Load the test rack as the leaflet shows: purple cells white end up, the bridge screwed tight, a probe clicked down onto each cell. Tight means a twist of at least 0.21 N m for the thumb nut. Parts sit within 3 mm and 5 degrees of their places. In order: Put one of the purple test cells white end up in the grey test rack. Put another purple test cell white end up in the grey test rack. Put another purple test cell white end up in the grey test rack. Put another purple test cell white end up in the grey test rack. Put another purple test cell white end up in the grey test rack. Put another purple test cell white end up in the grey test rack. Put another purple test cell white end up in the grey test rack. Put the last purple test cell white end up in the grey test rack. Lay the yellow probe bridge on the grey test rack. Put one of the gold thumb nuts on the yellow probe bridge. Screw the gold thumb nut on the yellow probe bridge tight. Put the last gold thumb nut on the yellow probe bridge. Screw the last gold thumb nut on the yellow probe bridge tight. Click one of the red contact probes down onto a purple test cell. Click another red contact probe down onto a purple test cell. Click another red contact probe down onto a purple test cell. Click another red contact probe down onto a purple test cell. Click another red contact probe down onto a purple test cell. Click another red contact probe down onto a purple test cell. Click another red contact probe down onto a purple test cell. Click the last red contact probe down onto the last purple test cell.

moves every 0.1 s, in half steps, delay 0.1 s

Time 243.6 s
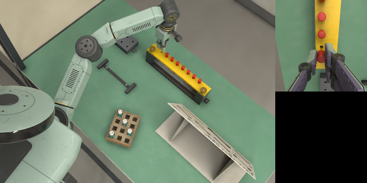C565 R541802453500600500431500427014e460767423

R500520502
R500522502
R500522500
R500526498
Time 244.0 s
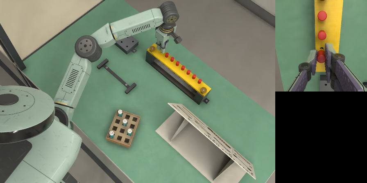C565 R541806453500600500431500427014e459769424

R500530500
R500532500
R500528500
R500526500
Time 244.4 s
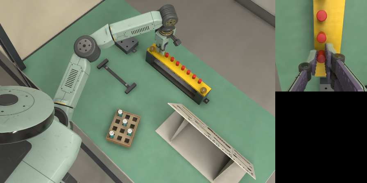C565 R541810453501600501431501427014e458771425

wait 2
R500506500
R500500500
R500498500
hold
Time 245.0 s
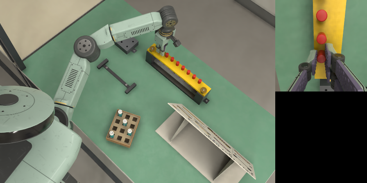C565 R541811453500600500431500427014e458771425

hold
R500498500500500500511
hold
hold
hold
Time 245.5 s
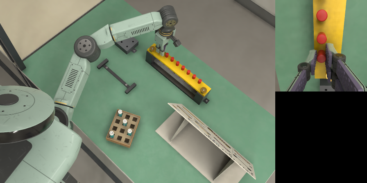C565 R541811453500600500431500427023e458771425

hold
hold
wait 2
R500470500500500500515
R498438500
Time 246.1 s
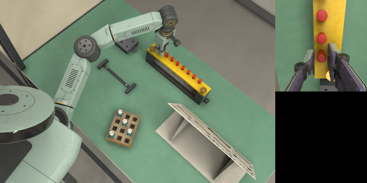C565 R541809453500600500431500427026e458770424

R491414492
R481410482
R464418464
R450430453
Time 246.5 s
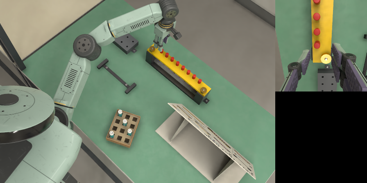C565 R537790449500600500431500427040e457761421

R450446455
R461464463
R478482477
R491494492
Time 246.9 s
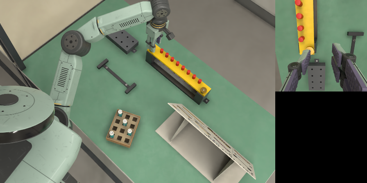C565 R529782441501600501431501427040e448756422

hold
hold
hold
hold
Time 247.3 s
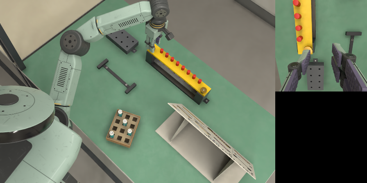C565 R529782441500600500431500427040e448756422

hold
hold
hold
hold
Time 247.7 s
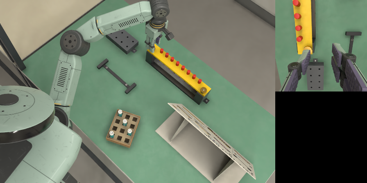C565 R529782441500600500431500427040e448756422

hold
hold
hold
hold
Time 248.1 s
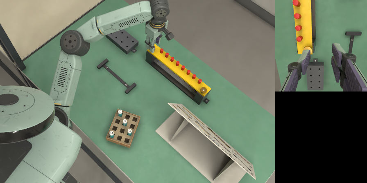C565 R529782441500600500431500427040e448756422

done
